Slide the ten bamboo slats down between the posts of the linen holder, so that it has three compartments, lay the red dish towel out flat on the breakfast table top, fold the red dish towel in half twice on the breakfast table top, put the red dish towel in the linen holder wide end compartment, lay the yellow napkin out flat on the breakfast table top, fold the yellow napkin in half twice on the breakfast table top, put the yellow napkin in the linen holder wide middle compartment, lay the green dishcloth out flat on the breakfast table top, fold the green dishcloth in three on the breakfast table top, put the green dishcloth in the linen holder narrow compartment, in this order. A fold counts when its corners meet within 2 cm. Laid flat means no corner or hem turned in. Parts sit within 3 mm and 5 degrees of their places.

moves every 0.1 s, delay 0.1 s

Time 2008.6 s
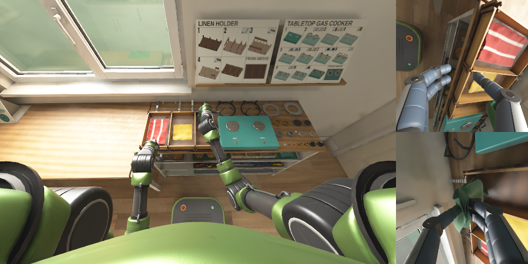C558 R510668398499572569499569428000t500496646i512508648m488508648e544651268 L440678329503594533478468592040t500529645i512472647m488472647e444648210 E500558

R501515481494500500500
R501515481494500500500
R501517481493500500500
R500519481493500500500
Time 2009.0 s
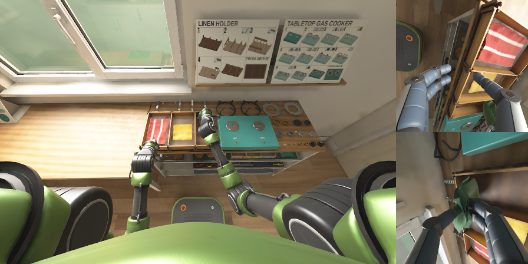C558 R510673392499576565499565424000t500496646i512508648m488508648e545652264 L440678329503594533478468592040t500529645i512472647m488472647e444648210 E500558

R499520482493500500500
R499520481493500500500
R499520480492500500500
R499520480492500500500
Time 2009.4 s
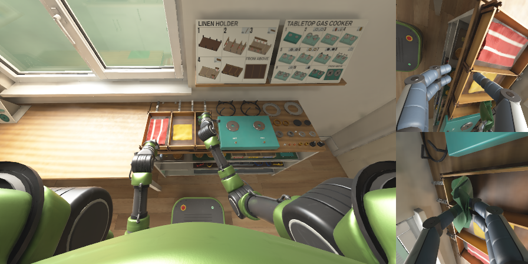C558 R510679387499581559499559419000t500496646i512508648m488508648e547653261 L440678329503594533478468592040t500529645i512472647m488472647e444648210 E500558

R498520480492499500500
R499520481492500501500
R499519482492500501500
R500517484493500500500
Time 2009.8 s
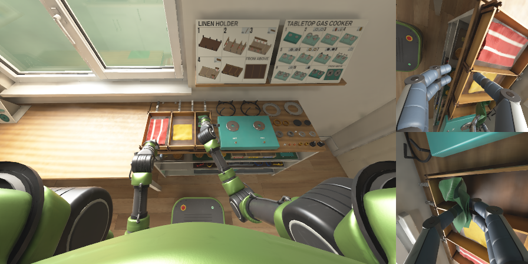C558 R509686380499586552499552414000t500496646i512508648m488508648e547653259 L440678329503594533478468592040t500529645i512472647m488472647e444648210 E500558

R500516486493500500500
R501515487493500500500
R501514488493500500500
R501513489493500500500
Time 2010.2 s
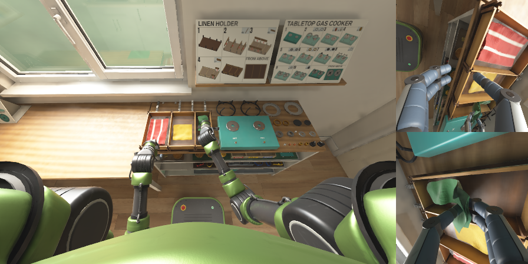C558 R509692376498589545499545411000t500496646i512508648m488508648e548654258 L440678329503594533478468592040t500529645i512472647m488472647e444648210 E500558

R500511490494499500500
R500509491494500500500
R500506493
R500503496497500500500
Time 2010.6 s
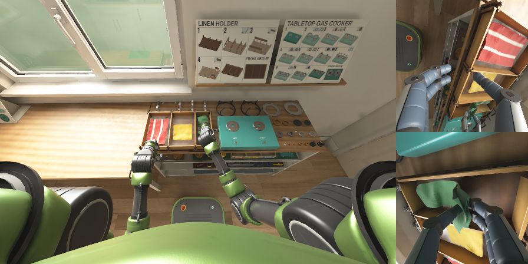C558 R509696373498592538499538408000t500496646i512508648m488508648e548654257 L440678329503594533478468592040t500529645i512472647m488472647e444648210 E500558

hold
hold
hold
R500499499
